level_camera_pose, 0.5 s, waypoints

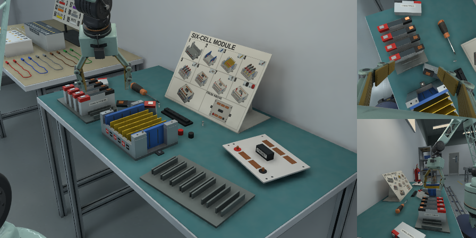R -269 533 1283, -3 95 32, 99 -2 14, 141. Camera 668, 0 46 89, 100 0 0
R433633571497595532599498514141

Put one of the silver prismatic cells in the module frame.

R420637585469587539578500562166
